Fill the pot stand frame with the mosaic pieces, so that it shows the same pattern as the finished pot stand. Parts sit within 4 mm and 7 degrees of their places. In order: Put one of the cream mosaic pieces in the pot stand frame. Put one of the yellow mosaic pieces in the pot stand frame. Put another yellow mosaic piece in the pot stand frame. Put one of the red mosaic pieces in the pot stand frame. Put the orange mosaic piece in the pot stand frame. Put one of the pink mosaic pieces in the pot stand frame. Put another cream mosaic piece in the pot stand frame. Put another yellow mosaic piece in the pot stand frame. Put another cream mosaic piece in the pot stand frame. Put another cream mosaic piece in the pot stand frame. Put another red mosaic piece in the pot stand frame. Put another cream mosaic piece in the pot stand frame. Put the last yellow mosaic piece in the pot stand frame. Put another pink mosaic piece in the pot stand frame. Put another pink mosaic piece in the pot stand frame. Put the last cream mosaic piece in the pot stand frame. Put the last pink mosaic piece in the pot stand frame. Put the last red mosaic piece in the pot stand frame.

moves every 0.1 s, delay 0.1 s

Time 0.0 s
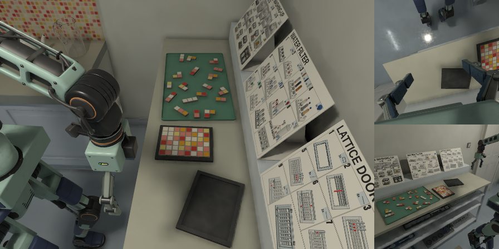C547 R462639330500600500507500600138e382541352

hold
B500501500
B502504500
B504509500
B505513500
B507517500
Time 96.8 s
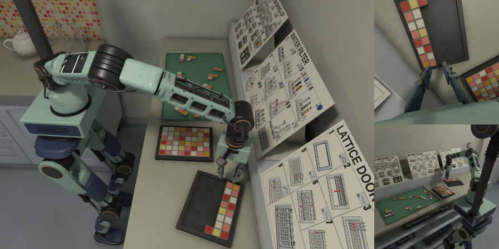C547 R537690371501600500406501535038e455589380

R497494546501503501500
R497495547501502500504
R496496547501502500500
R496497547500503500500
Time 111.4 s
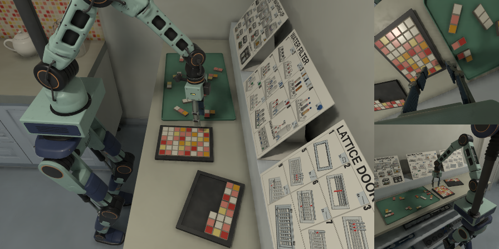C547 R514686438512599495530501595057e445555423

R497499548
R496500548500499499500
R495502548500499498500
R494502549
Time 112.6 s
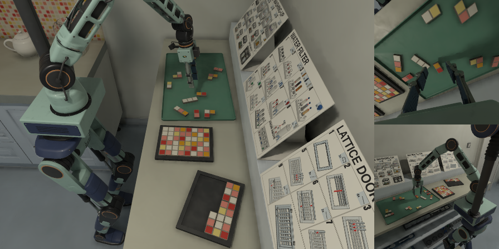C547 R508687505520598494527501596057e447564461

R497502548500500498500
R496502550500500498500
R495502551500499498500
R496502550500499498500
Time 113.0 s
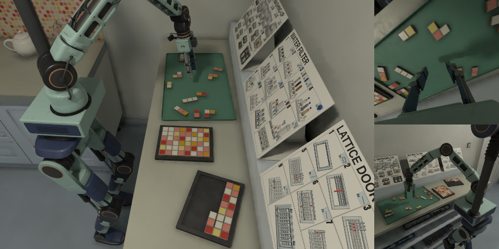C547 R507688524522597493527501596057e447570471

R496502550500499498500
R497504548500499498500e499527527
R497505546500499498500
R497505546501499498500
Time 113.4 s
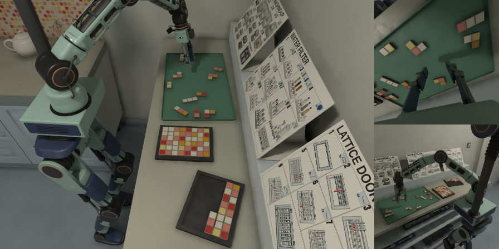C547 R506689545524597492526501597057e447581484

R496506546501499497500
R497507544
R498507540500500498500
R498507533
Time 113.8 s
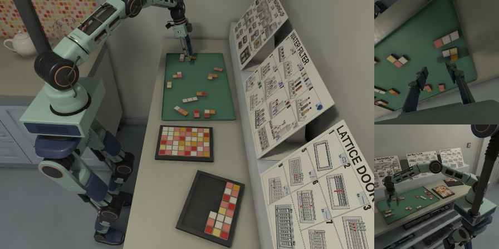C547 R504692567527596492525501597057e443604500

R498507525
R499507516501499498500
R500506509
R501503504
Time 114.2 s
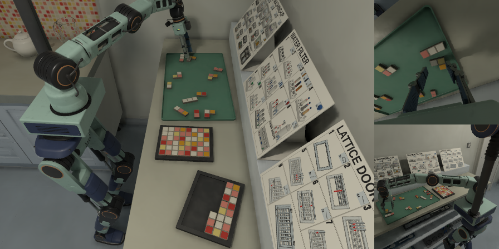C547 R503695576528596492525501597057e440618506

R501502501500500500500
hold
hold
R500503500
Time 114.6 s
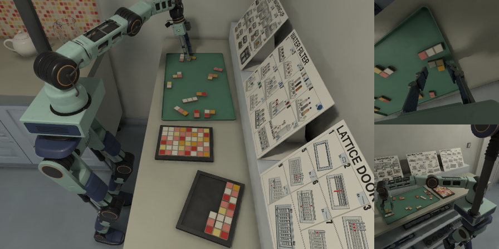C547 R503696577528596492525500597057e440620506

R500506500
R501508500
R501508500
R501508500
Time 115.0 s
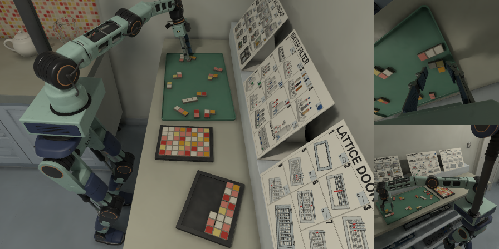C547 R503698577528596492525501597057e440622506

R500507500
R500506499
R500504499
hold
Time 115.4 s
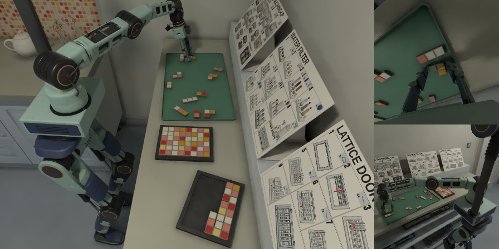C547 R503701577528596492525500597057e440623506

hold
hold
R500500500500500500485
hold
hold
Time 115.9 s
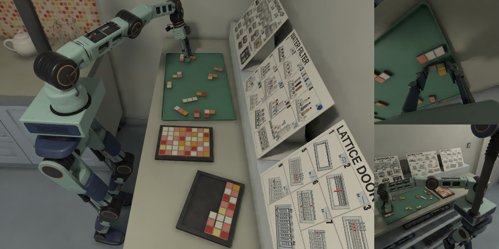C547 R503701577528596492525500597049e440623506

hold
hold
R499501500500500500492
hold
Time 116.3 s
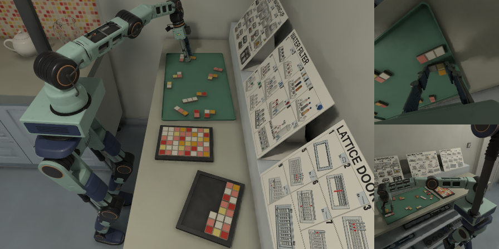C547 R503701577528596492525500597049e440622506

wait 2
R500499500
R500498501
R500495501
R500494500
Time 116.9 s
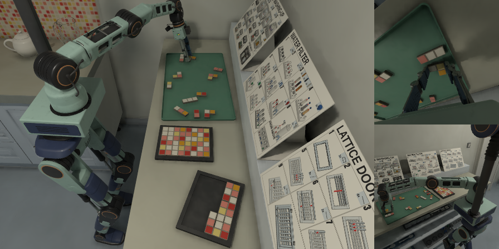C547 R503701577528596492525500597049e440622506

R500493499
R500492498
R501490491500502500500
R502488482500504500500
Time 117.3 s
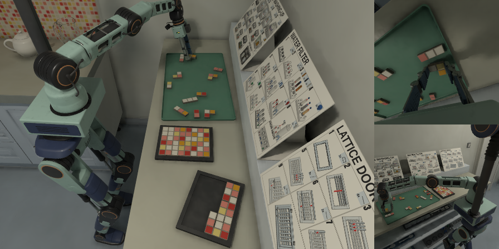C547 R503698576528596492525500597049e441615505

R503487470500506500500
R503488460500508501500
R503490454500510501500e510455473
R504492451499511501500
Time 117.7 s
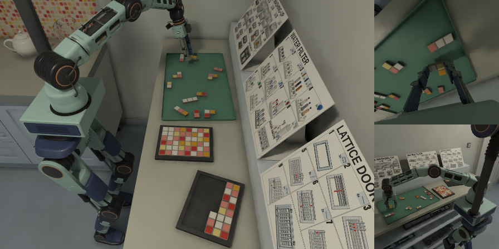C547 R504693565528595491533500594049e443599498

R504493450499511501500
R505493450499511501500
R505495450499511500500
R506497449499510500500
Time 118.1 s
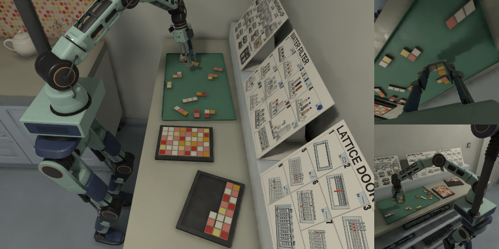C547 R507690540526596486550500587049e445580485

R506497449499510501500
R507496448500511501500
R506497451500511500500
R505498452499511500500
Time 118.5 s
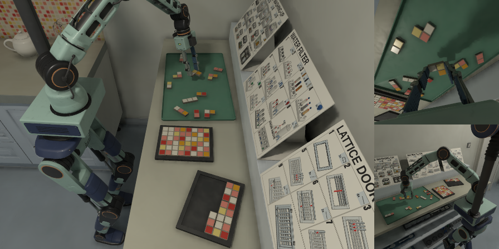C547 R509688518523596482563500578049e445570475

R504498453499511501500e502487479
R504498451499511501500
R503499450500510500500
R502500451500510500500
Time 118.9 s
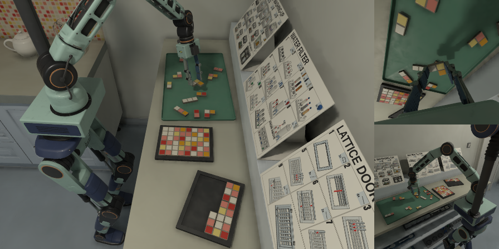C547 R511688497519596478575500567049e445565466

R503500453499511500500
R506501455499511500500
R507500454499510500500
R507499452500511500500
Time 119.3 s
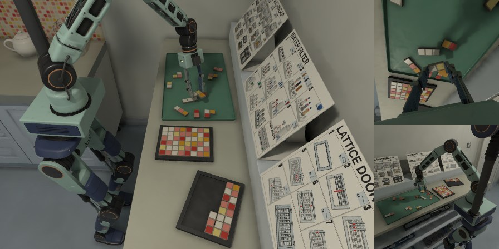C547 R513688476516596475584500554049e446561459

R507498451500511500500e505495479
R506500451499510500500
R505501451499510500500
R504501452500511500500
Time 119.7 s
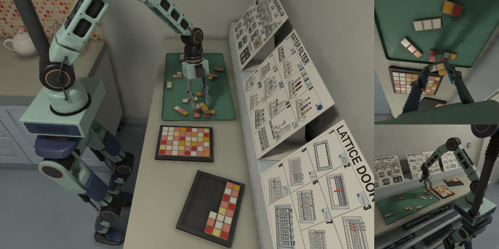C547 R515688455512596473592500540049e448560450

R505500450500511500500
R506500450500510500500
R507500450499510500500
R506501450499511500500
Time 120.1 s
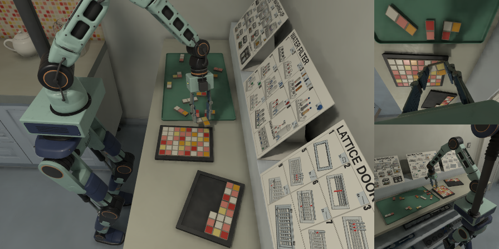C547 R517688436507596472596500527049e449560444

R505500451500511500500
R504499449500511500500e506503476
R504499449500510499500
R505501450500510499500
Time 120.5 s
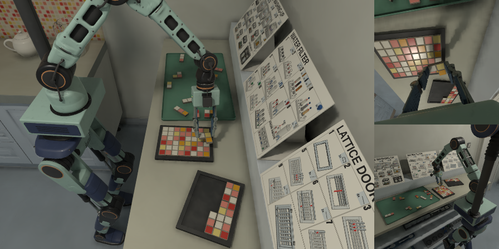C547 R519688413502596471600501510049e453561435

R505502450499510500500
R504504450499510500500
R505504450499511500500
R505505453500511499500
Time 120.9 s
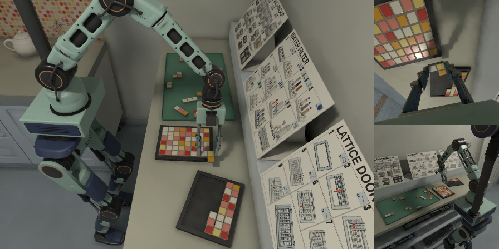C547 R521689389497596470600501493049e458567424

R505505453500510499500
R504505453500510499500
R503506456499509500500
R504508460499508500500e509519476
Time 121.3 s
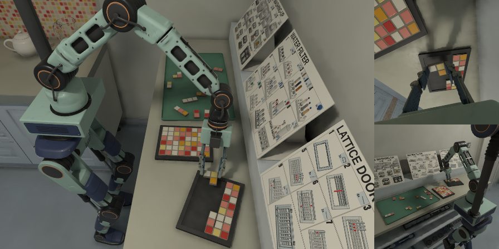C547 R523691368493596472597500477049e462574414

R504508468499507500500
R503508474500505499500
R502508484500503499500
R501506492
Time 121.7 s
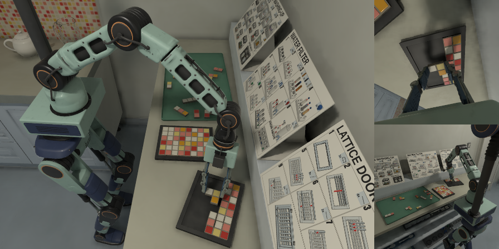C547 R524695356490596472595501468049e464580407

R500504497
hold
hold
R500500500500501500500
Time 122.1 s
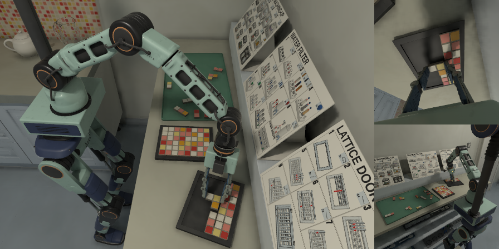C547 R524697354490596472594500467049e465581406

hold
hold
R501500500
R502501499
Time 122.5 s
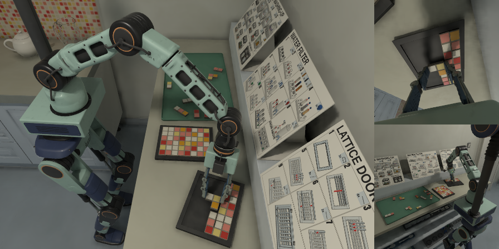C547 R524697354490596472594500466049e465582406

R501502499500501500500
R500503500
R499503501
R499503501
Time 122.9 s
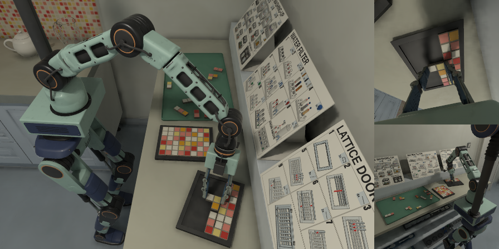C547 R525697353490596472594500465049e465583406

R500503500
hold
R501501499
hold
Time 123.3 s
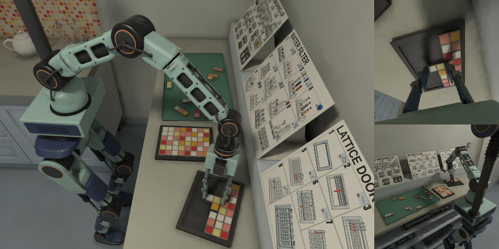C547 R525699353490596472594500466049e466583406

R501500499
R501500499
hold
hold
hold
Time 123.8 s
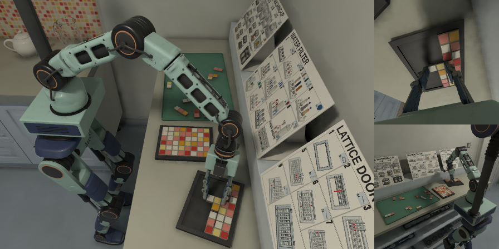C547 R525699353490596472594500466049e466584405

R500500499500500500514
R500500499500500500506
hold
hold
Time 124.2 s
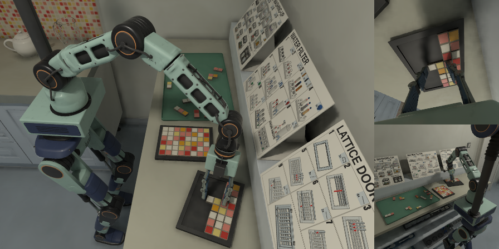C547 R525699353490596472594500466055e466584405

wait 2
R500499500
R500497500
R500495500
R500494501
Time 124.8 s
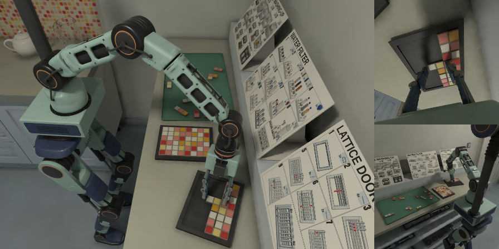C547 R525698353490596472594500466055e466583405

R500494500
R500494501
R499490508
R497487518501499500503
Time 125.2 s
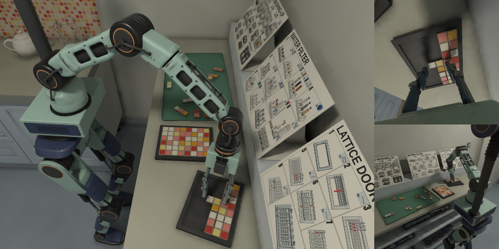C547 R525695353490596472594500466055e465581407

R496488530501499500503
R494491538501499500495
R493492545502498500500
R492492548
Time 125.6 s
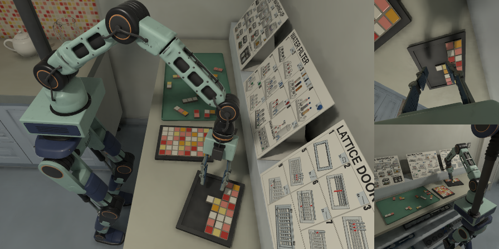C547 R523690367491596473595500467052e461572415

R493492547502499500500
R494493548502499500496
R493495549503498500500
R493497549
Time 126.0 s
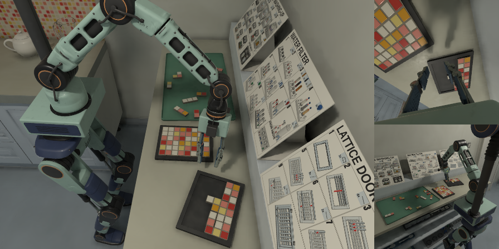C547 R520687386492597475595500469047e458567422

R493497549502498500500e491491516
R494497550502498500496
R493497548502499500500
R493498548503499500500
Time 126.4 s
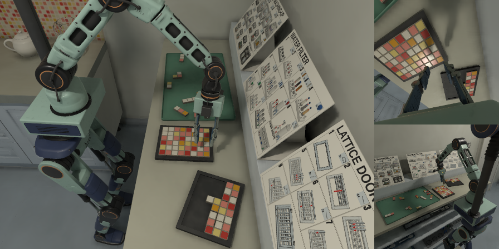C547 R518686407494597478596500472043e454562431

R494499548503498500500
R494501547502498500496
R494502549502498500500
R493501549502499500500
